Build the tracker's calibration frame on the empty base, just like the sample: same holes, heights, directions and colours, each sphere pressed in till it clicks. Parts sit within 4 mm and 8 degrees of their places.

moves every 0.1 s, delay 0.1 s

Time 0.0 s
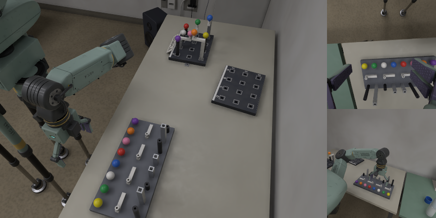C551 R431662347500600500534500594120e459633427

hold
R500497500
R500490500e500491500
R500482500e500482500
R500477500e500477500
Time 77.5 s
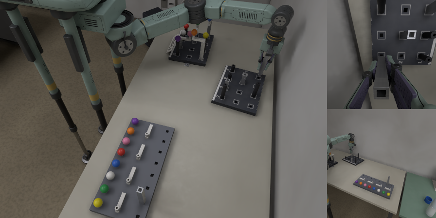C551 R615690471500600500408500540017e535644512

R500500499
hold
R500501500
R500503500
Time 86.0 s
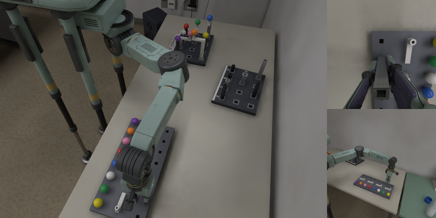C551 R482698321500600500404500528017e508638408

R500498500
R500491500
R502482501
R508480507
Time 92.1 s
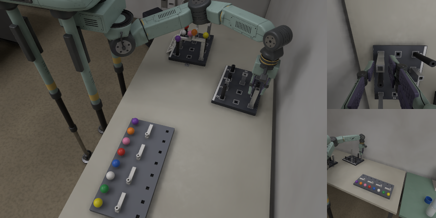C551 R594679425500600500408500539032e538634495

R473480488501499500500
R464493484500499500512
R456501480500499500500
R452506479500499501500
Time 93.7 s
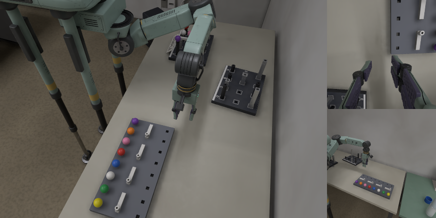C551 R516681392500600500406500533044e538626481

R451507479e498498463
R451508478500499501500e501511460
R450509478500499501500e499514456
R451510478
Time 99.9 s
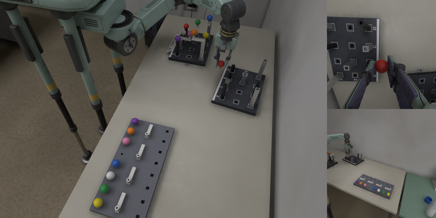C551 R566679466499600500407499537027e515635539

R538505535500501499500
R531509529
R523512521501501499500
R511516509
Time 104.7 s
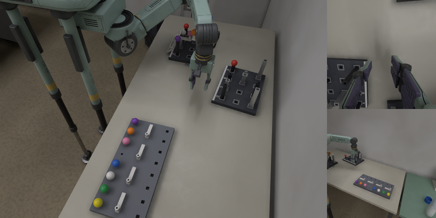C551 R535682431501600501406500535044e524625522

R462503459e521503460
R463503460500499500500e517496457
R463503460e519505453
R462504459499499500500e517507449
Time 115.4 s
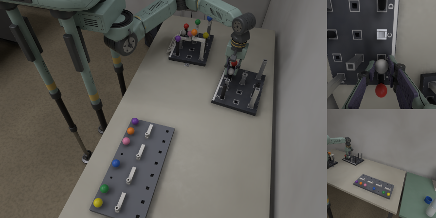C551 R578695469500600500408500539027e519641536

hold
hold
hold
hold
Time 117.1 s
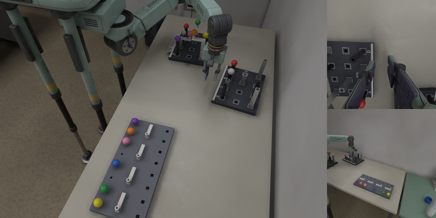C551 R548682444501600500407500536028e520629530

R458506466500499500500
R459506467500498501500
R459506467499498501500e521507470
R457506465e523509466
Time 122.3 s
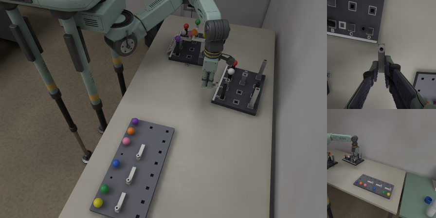C551 R546678434500600499483499401013e524624522

R537493523500471500500e500508506
R537494523500471499500e497501505
R537494524501470499500
R537496524501470499500
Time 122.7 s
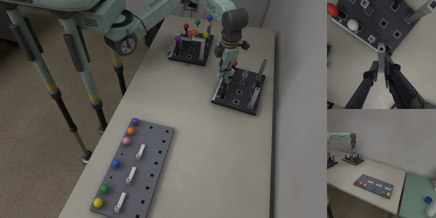C551 R563675444499600499528500404013e522625525

R538497524500470499500
R537498524500470499500
R537501524500470500500
R536505522500472500500
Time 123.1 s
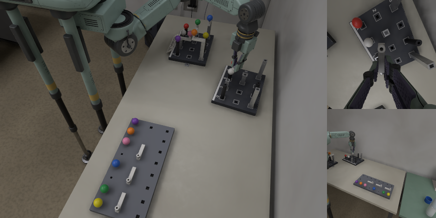C551 R579674455500600500568500426013e522623524

R533513520500474499500
R526519516501479499500
R516523510501488499500
R506522503500496499500
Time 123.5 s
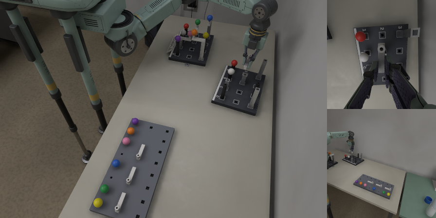C551 R592677463499600500589500454013e524625522

R501514500500499499500
hold
hold
hold
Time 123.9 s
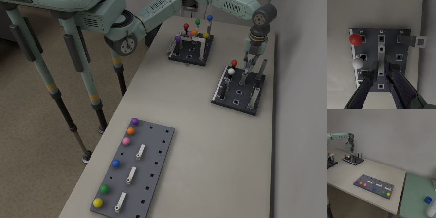C551 R594685464500600500592500461013e525628522

R499502499
R499505498
R500507499
R500506499
R500506500
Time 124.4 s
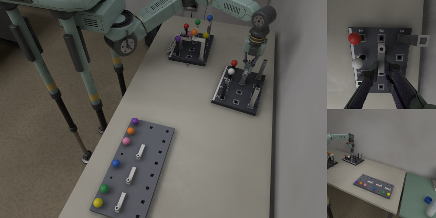C551 R594686464500600500592500461013e525629522

R500507500
R500509500
R500509500
R500505500
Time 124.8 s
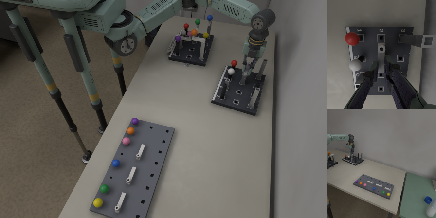C551 R594690464500600500592500461013e526630523

hold
hold
R500501500500500500515
hold
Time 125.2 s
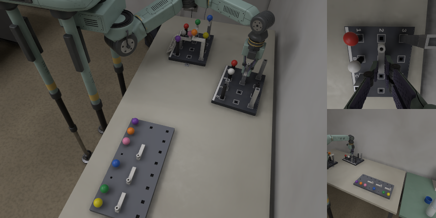C551 R594691464500600500592500461013e526630523

hold
hold
hold
hold
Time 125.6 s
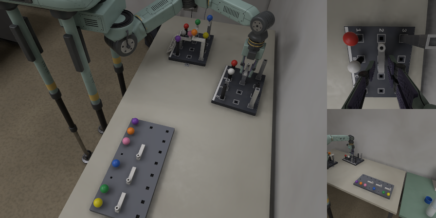C551 R594691464500600500592500461028e526631523

R499494500500501500500
R498485499
R492479493500506500500
R481478485500514500500
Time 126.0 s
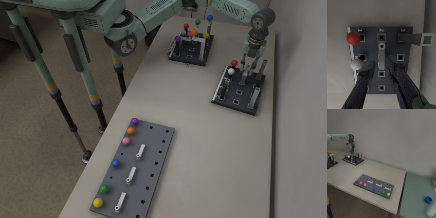C551 R593687464500600500591500459028e525629523

R472480477500522500500
R465485471500527500500
R462492469500528501500e500499500
R460495468500530501500e502502498
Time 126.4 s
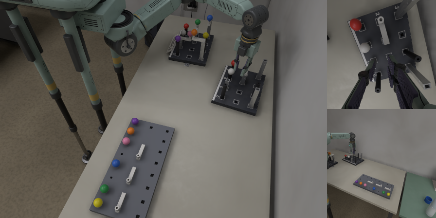C551 R580679453501600500572499431028e523625523

R461497469500530501500
R461499468500530501500
R460500467500530501500
R461501468500529500500
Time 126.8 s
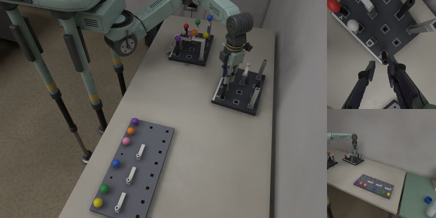C551 R563678439500600500535500406028e524625521

R461502469500529500500
R460503468500530501500
R461503467500530501500
R461503468499530501500
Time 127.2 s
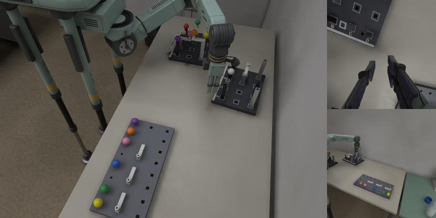C551 R548679428501600501497501400028e528626515

R461504468499530501500
R461504469500529501500e515508470
R461505469500529500500
R461505468500529500500
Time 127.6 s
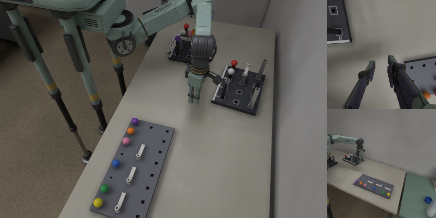C551 R531681414500600500454500411028e534628504

R462505468500529501500
R461506468500529501500
R461507469499529500500
R461507469499529500500
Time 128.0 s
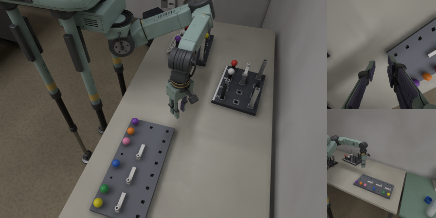C551 R512683398500600501417501444028e538629486

R461508468500530501500
R460509467500530501500
R460511468499530500500
R461513469499529500500
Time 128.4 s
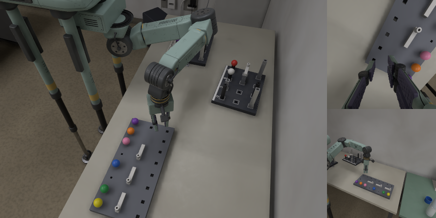C551 R497686387500600501402500480028e539631466

R465516471500527500500
R469520474500524501500e492516460
R477522481499517501500e495516473
R489522492499508500500e499514488
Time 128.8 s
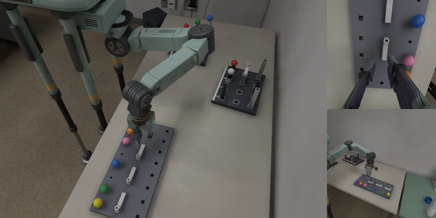C551 R480695373500600501403500524028e535636446

R497517498
R500508500
hold
hold
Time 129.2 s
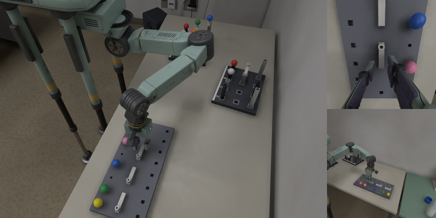C551 R478701372500600500404500528028e535640442

R500506500
R500512500
R500512500
R500508499
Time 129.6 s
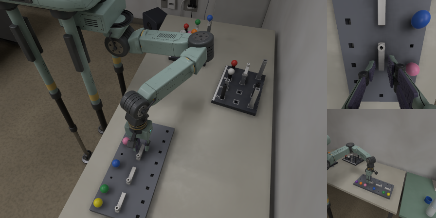C551 R478704372500600500404500528028e535642442

R500505500
hold
hold
R500499500500500500472
hold
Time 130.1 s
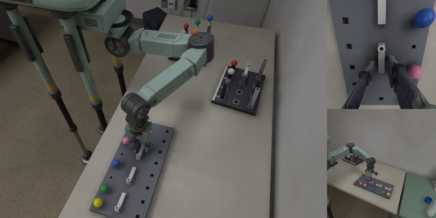C551 R478706372500600500404500528028e535643442

hold
hold
hold
hold
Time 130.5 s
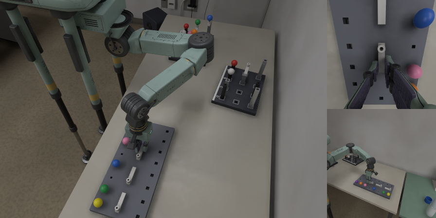C551 R478705372500600500404500528014e535643442

hold
hold
R500499500
R500491500
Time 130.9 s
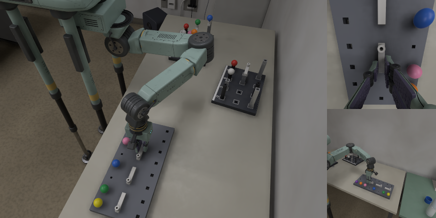C551 R478705372500600500404500528013e535643442

R502482501500499500500
R508479507500496500500
R516479513500493500500
R526480522500489500500
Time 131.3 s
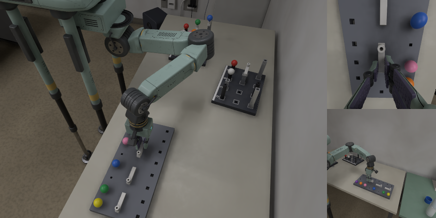C551 R480699373500600500403500526013e536639444

R534482528500486500500
R537484532500484500500
R539486534501483500500
R540487535501482500500
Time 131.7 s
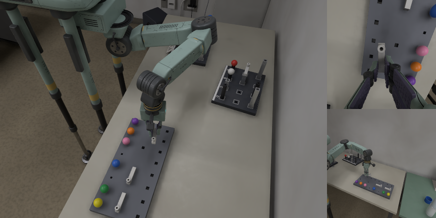C551 R491692382500600499400500510013e540636462

R539488534501482500500e501500548
R540488534501483500500e498500548
R540489534501483500500e495499547
R540490534500482500500
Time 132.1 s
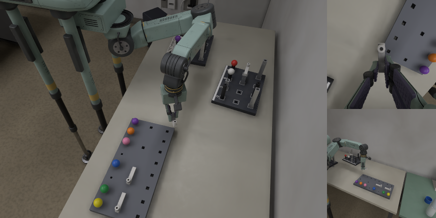C551 R511686399500600500402500480013e540635484

R540490534500482500500
R541490535501482500500
R541490535501482499500
R540491534501483499500
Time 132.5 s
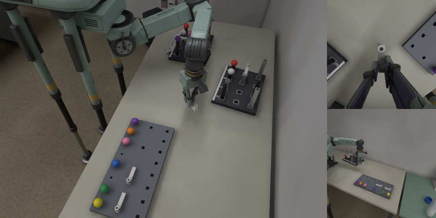C551 R528681414499600499411499454013e536634503

R541490535501482500500
R541491534500482500500
R540492534500483499500
R540494535501482499500
